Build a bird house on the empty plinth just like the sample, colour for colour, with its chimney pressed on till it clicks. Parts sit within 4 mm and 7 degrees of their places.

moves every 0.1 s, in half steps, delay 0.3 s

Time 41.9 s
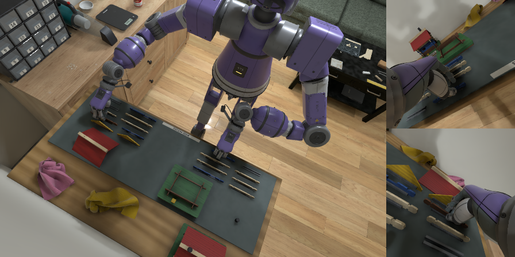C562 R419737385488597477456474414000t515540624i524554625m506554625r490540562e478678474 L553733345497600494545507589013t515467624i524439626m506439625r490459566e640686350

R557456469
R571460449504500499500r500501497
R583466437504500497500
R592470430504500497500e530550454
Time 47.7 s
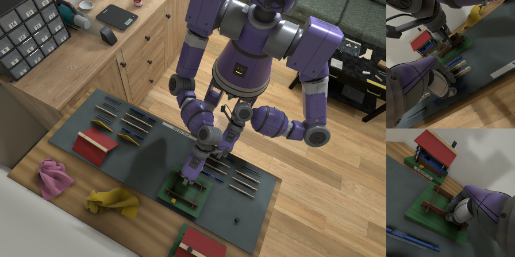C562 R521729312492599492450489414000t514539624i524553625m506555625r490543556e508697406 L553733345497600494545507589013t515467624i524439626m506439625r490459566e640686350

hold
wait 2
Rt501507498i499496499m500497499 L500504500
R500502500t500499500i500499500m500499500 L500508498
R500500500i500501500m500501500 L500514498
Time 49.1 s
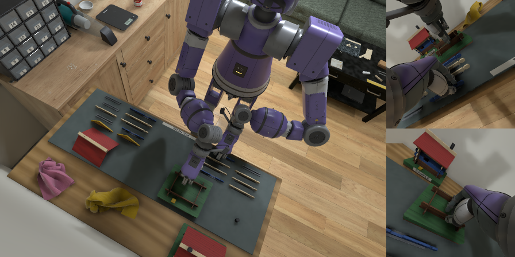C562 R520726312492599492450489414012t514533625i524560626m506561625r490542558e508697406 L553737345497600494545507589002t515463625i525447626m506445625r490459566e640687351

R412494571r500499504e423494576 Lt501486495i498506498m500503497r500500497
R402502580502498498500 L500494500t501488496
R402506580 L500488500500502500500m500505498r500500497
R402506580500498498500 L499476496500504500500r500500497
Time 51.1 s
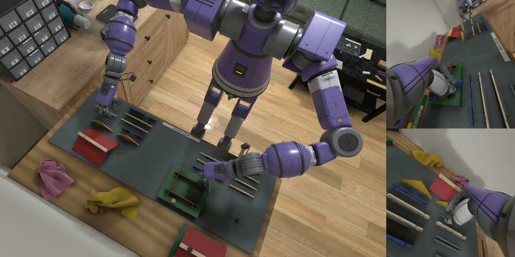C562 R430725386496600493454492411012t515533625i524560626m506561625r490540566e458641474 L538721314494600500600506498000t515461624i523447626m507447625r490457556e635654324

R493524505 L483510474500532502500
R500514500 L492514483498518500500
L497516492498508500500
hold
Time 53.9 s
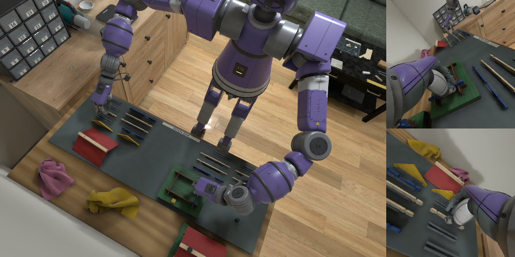C562 R422733393497600493454493411012t515533625i524560626m506561625r490540566e458643473 L531727302491599509589512457000t515461624i523447626m507447625r490457556e613661323

R500514500t500506500i500494500m501495500 L500494500t500502500i500498500m500498500
R498510498500500500500i500494500 L500486500t500502500i500497500m500497500
Rt500505500i500493500m500495500 L502476502500496500500t500506500i500492500m500493500r500501502
Rm500495500 L503468506500492500500t500502500i500496500m500497500r500501505e527478492
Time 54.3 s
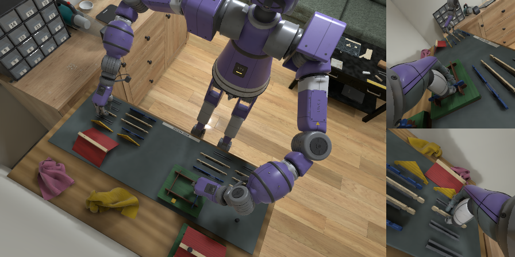C562 R423736393497600494454493411012t515533625i524560626m506561625r490540566e458646473 L531727302491599509589512457002t515463624i523446626m506446625r490457556e613661323

Rt500501500i499497499m500497500 L508468513500482500500t500501500i500497500m500497500r500501505
Rt501507498i498495498m499499499r500500499 L513476524498470498500r500501506
Rt501513495i498495497m499497497r500500497 L520488535498456498500i501499500r500501505
Rt502517494i499495498m499496497 L522502543498446500500r500501504
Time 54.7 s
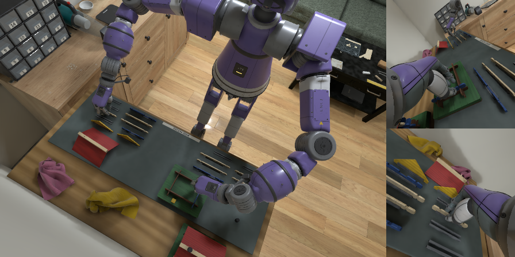C562 R422737393497600494454493411001t515538625i525554627m507554626r490540566e459647472 L532722302491599509591512459013t515468624i523440626m506440625r490458558e617658322

R502496500t502516494r500500497 L522510545500444500500
R502492500t502515495r500500497 L518510545500450500500e548506517
R500482500 L520514545500450498500e543532528
R502466498500498500500r500500497 L522516547500444498500
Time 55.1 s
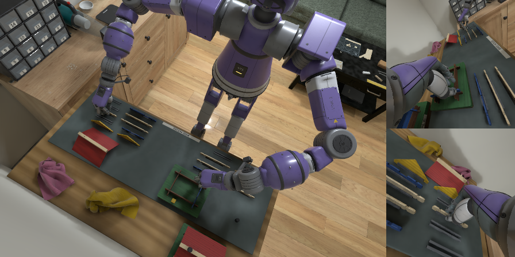C562 R423737393497600494454493411000t515538625i524552626m506553624r490540564e459647472 L535719307491599505598510482013t515467624i524439626m506439625r490460565e631653322

R514452488500492500500 L522514545498440500500
R530450472500484500500i499496498m500495498r500501497 L524516546498436498500
R547456452500476500500 L522516545498434498500
R563472436500466500500 L522516547498436498500
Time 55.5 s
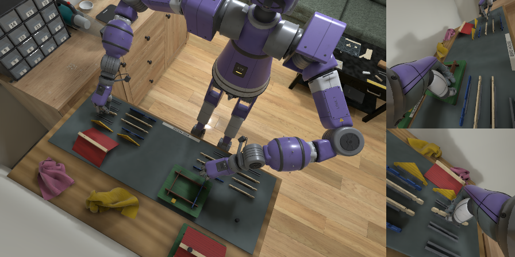C562 R423733393497600494455493411000t514538625i524551626m506554625r490540560e458643472 L540722318491600501597509524013t515467624i524439626m506439625r490460566e640658327

R579484424500458500500r500501498 L522518545498440498500
R591488411500450498500 L520522543499442496500e471558532
R591490409500450498500 L518526535499452496500
R589492407498450500500 L513530526501466496500
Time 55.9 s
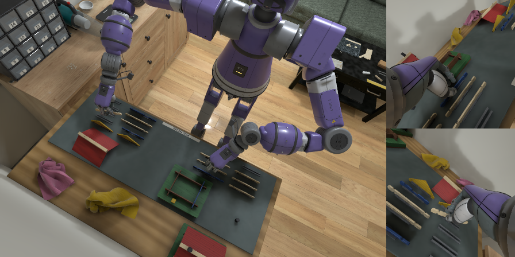C562 R432725384497600494470493405000t514538625i524550626m506554625r490541557e456639471 L545725328493600496576508565013t515467624i524439626m506439625r490460566e642671336

R589492409498450500500 L508528515501480496500
R591492411500450500500 L503520506500490498500
R591492409500450500500 L502514502
R589494409498452500500
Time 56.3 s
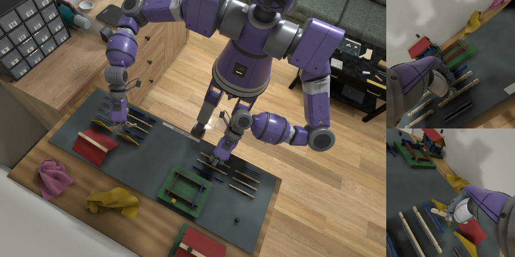C562 R449723367500600493501493400000t514538625i524550626m506554625r490542556e458658463 L548729335495600494551508585013t515467624i524439626m506439625r490460566e637682343

R589492409498452500500
R589492409500452500500
R591492409500450500500
R591492409500450500500
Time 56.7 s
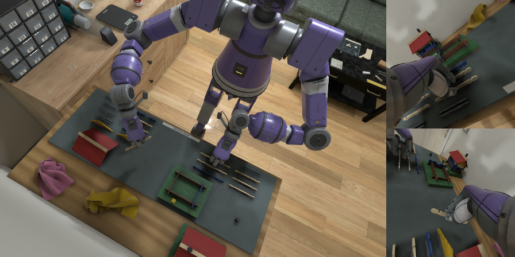C562 R470721346503600493541493409000t514538625i524550626m506554625r490542556e461671443 L549733336497600494545507589013t515467624i524439626m506439625r490460566e636684345

R589494411500452500500
R579500420500458500500
R570506433500464500500
R551512450498472500500t504515494i499497498r500501500
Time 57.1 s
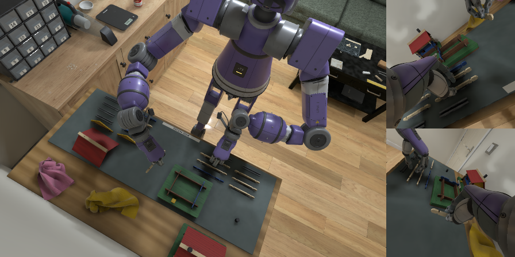C562 R489720327505600495571493430000t514538625i524550626m506554625r490542556e468675417 L549733336497600494546507589013t515467624i524439626m506439625r490460566e636684345

R533516468498482500500
R514516486
R505512495500498500500
hold
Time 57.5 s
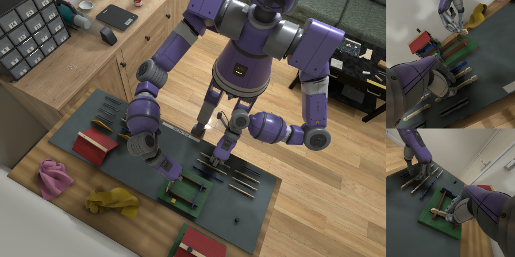C562 R504721312507600497587492451000t514538625i524550626m506554625r490542556e479673395 L549733336497600494546507589013t515467624i524439626m506439625r490460566e636683344

hold
hold
hold
hold
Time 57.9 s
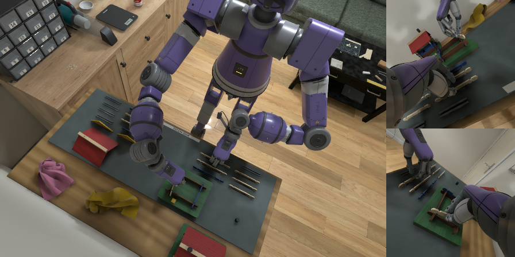C562 R506723310507600497589492455000t514538624i524550626m506554625r490543556e482673392 L549733336497600494546507589013t515467624i524439626m506439625r490460566e636683345

R500502500500504500500
R500502502500508500500
R500502502498514500500
R500502502498520500500
R499502504498522500500
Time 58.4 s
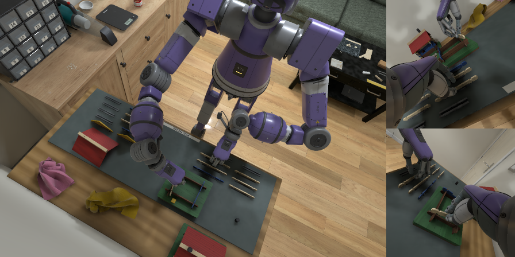C562 R506723310507600497588492453000t514538624i524550626m506554625r490543556e482673393 L549733336497600494546507589013t515467624i524439626m506439625r490460566e636683344

R499504504498518500500
R502506502498514500500
R502508500500508500500
R500510500
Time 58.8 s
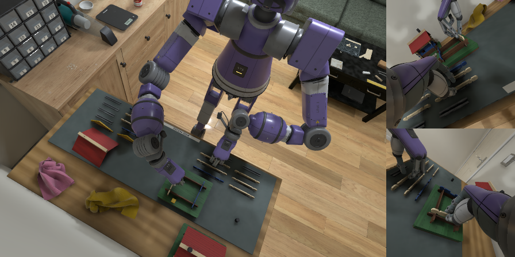C562 R506724311506600494581492442000t514538624i524550626m506554625r490543556e480676397 L549733336497600494546507589013t515467624i524439626m506439625r490460566e636683344

R500510500
R500510500
R500508500
R500508500
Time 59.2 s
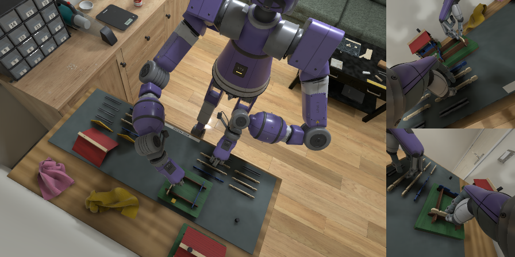C562 R506725311506600494578492438000t514538624i524550626m506554625r490543556e480677399 L549733336497600494546507589013t515467624i524439626m506439625r490460566e636683344

hold
Rt505515495i499498499m499494497
R500502500
hold
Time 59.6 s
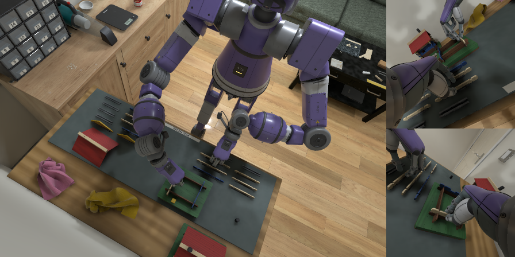C562 R506727311506600494578491438000t514538624i524550626m506554625r490543556e481678399 L549733336497600494546507589013t515467624i524439626m506439625r490460566e636683344

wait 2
R500500500t503509498i500499500m500497499 L500504500
Rt500501500i500500501m500499500 L500508500
R500498500t500499500i500501500m500501500 L500514500
Rt500499499i500501500m500502499 L500518500t500498500i500504500m500502500
R500494500t501499499i500503500m500502499 L500516500t500496500i500506500m500504500
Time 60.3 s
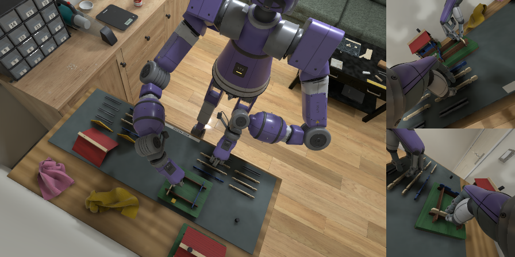C562 R506727311506600494578491438000t514538625i523551626m506554625r490543556e481678399 L549733336497600494546507589013t515467624i524439626m506439625r490460566e636684345

R500486500t501498499i500505501m500503500 L500510500t500496500i500506499m500504500
R497476504500498500500t501493500i500514501m500508501r500499503 L500504500t500496500i500506499m500504500
R492468511500492500500t501497500i501513500m500502501r500498505 L500502500t500496500i500505500m500504500
R484466530500480500500m500501500r500498506 Lt500501500i500501500m500505500
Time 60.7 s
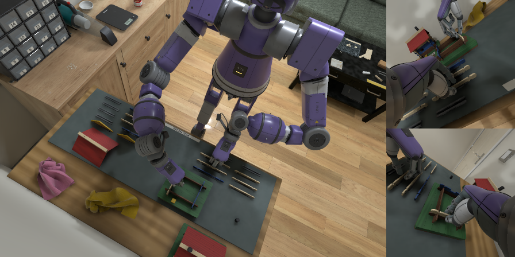C562 R506727311506600494578492438003t514535625i523550626m506556624r490543556e480678399 L549736336497600494546507589011t515466624i524441626m506440625r490460566e636684345

R475474549500470500500t500502500i501502499r500499505 Li499499500m500505500
R464488570500456500500t500502500i500499500r500499505 Lt500495499i499503499m500500499
R454502585502446500500m501501500 Lt501488497i499505499m500501499r500500498
R449510594502440500500 L500496500t501484495i498508498m499503498r500500497
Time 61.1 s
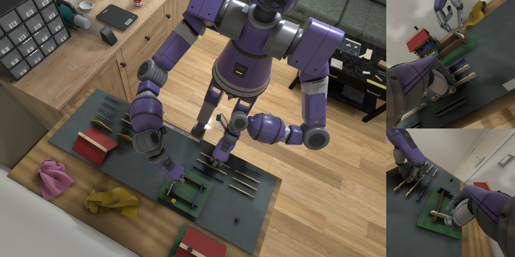C562 R504720314506600494582492443015t515531624i523562626m506560625r490541561e477676401 L549737336497600494546507589002t515463625i525446626m506446625r490460566e636684346

R448514598502438500500r500500501 L498488498t501487495i498508497m499505497r500500497
R448516600502436500500e472482527 L489476488t501487496i498509497m499506497r500500497
R448516600502434500500e472482527 L477466479r500500497
R448514598502436500500 L458458464r500500497
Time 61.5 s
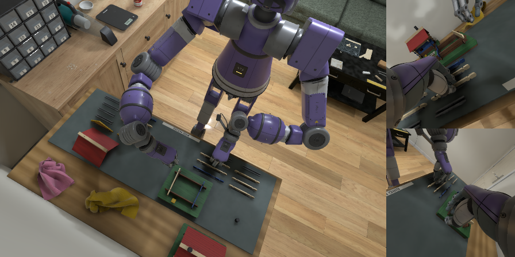C562 R496720330507600496597492475013t515532624i523561626m506561625r490540565e471674407 L549737336497600494546507589000t515461624i524447626m506446625r490460564e636684346

R448516598504438501500 L442454450500500498500e444486464
R448514598504436501500e475478533 L428448438t502486495i498507497r500499497e431480460
R448516598502436500500e467464536 L422450433e426478466
R450516598502438500500e464458540 L426460436e431480473
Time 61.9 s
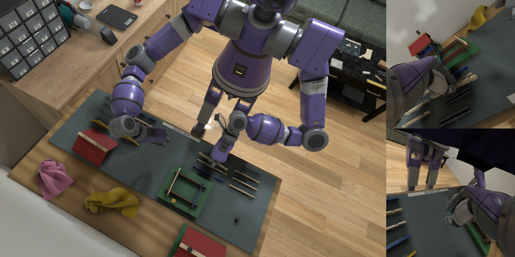C562 R485723351507600500598493521013t515532624i523561626m507561625r490540566e466671414 L544731332497600494546507589000t514461625i524448626m506446625r490460560e632684343

R450516600502438502500e468458542 L433468443500502500500r500499499
R453520593502442500500e476470541 L449486457
R459522579502450500500 L466498471
R469526562502460500500 L484508484t503487495r500499499
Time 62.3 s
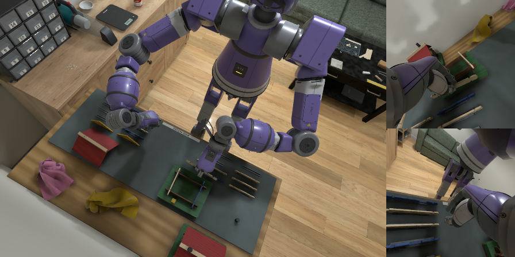C562 R476725369506600503582493557013t515532624i523561626m507561625r490540566e459664422 L531722320498600494546506589000t514461624i524448626m506446625r490459557e617679335

R480524542502472500500 L495508493
R489520521500486500500 L500508498
R495516507
L500500500
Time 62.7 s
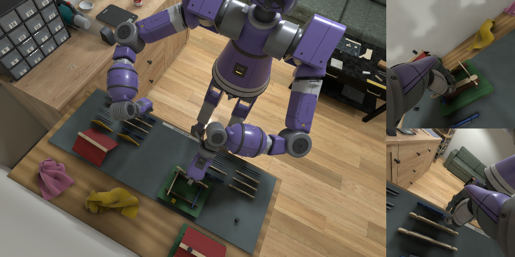C562 R466730389504600505551493586013t515532624i523561626m507561625r490540566e456660430 L521719312498600495546506588000t515461624i524448626m506446625r490458557e609677333

hold
hold
L500500500500498500500
L498502500500494502500
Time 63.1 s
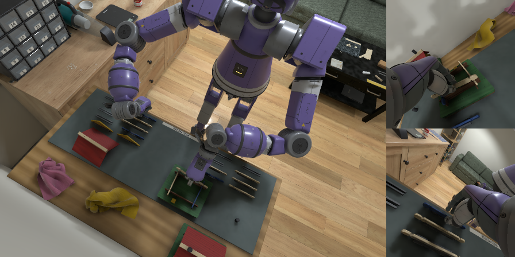C562 R464734391504600506545493589013t515532624i523561626m507561625r490540566e456660431 L521720312498600494546506588000t515461624i524448626m506446625r490457556e610678334

L498504500497490504500
L498506502495486505500
L496508499495488505500
L498510500498492502500
L500512500
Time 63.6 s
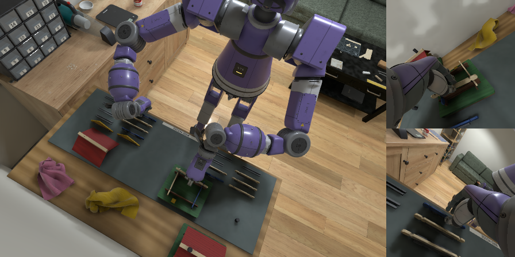C562 R464733391503600506546493589013t515532624i523561626m507561625r490540566e456660431 L520721312497600494543507590000t515461624i524448626m506446625r490457556e609678334

L500512500i497508497
L500512500
L500510500
L502510500
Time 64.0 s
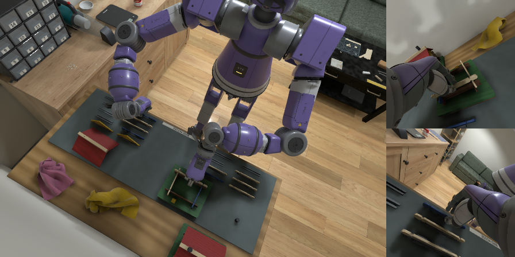C562 R464733391503600506546493589013t515532624i523561626m507561625r490540566e456660431 L520722311495600491537510592000t515461624i524448626m506446625r490457556e608680336

L500500500
hold
hold
hold
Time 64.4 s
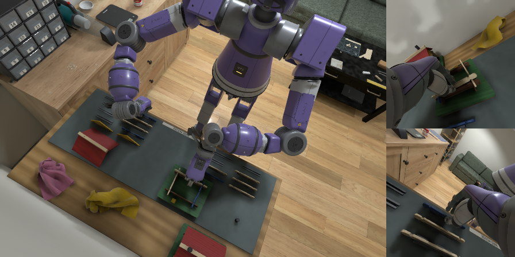C562 R464733392503600506546493589013t515532624i523561626m507561625r490540566e456660431 L520723311495599491537510592000t514461624i523448626m506446625r490457556e608681336

hold
hold
hold
L500498500
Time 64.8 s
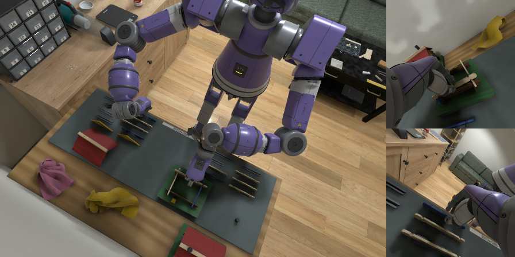C562 R464734391503600506546493589013t515532624i523561626m507561625r490540566e456660431 L520723311495600491537510592000t515461624i523448626m506446625r490457556e608681336

L500496500498500500500
L498496500496500497500
hold
L500502500497500496500
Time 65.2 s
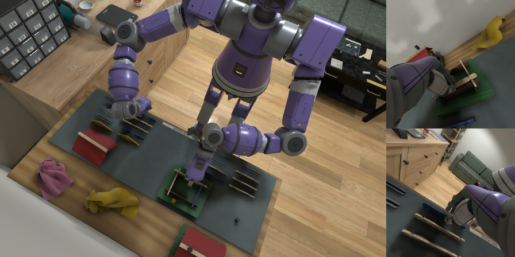C562 R464733391503600506546493589013t515532624i523561626m507561625r490540566e456660431 L520723312495600491537510592000t515461624i523448626m506446625r490457556e608681336

L500504500
L500506500498500498500
L500508500
L500510500
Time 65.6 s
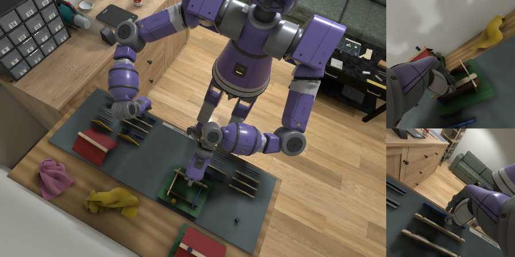C562 R464733391503600506546493589013t515532624i523561626m507561625r490540566e456660431 L520723311497599489537511592000t515461624i523448626m506446625r490457556e607680336

L502512500
L500500500
hold
Lt502488496i499509496
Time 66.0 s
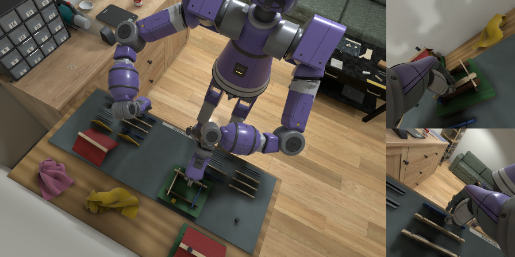C562 R464733391503600506546493589013t515532624i523561626m507561625r490540566e456660431 L520724311498599488537512592000t514461624i523448626m506446625r490457556e606681337

hold
hold
hold
hold
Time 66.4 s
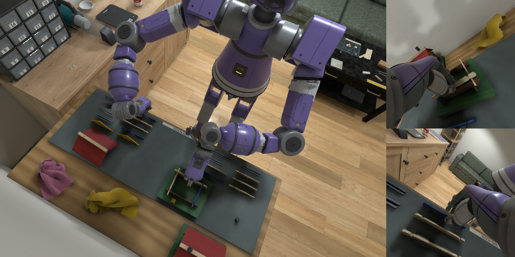C562 R464734391503600506546493589013t515532624i523561626m507561625r490540566e456660431 L520724311498599488537511592000t515461624i523448626m506446625r490457556e606681337

L500498500
L500494500
L500494500
L500494500
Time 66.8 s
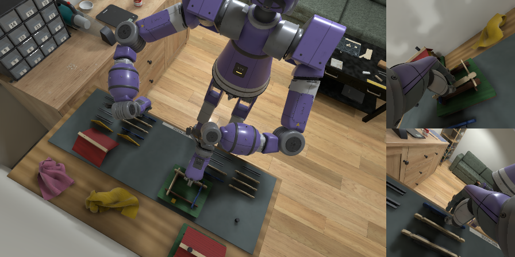C562 R464733391503600506546493589013t515532624i523561626m507561625r490540566e456660431 L520724311498599488537511592000t515461624i524448625m506446625r490457556e606681337

hold
hold
hold
hold
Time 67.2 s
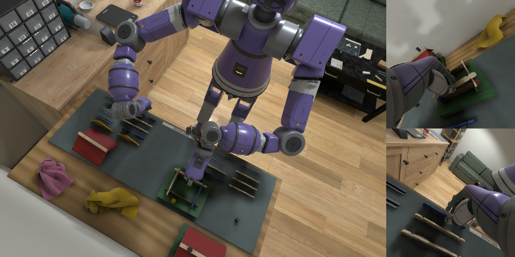C562 R464733391503600506546493589013t515532624i523561626m507561625r490540566e456660431 L520722311498599488537511592000t515461624i524448625m506446625r490457556e606681336

hold
L500500500498500498500
L500500500497498492500
L498502500498498488500
L496502499498498486500
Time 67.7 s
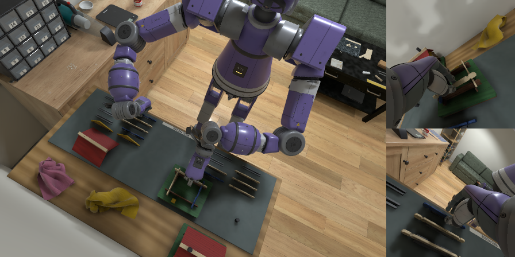C562 R464733391503600506546493589013t515532624i523561626m507561625r490540566e456660431 L520722311498599488537511592000t515461624i524448625m506446625r490457556e606680336

L498504500498498488500
L500508500
L500510500
L500512500
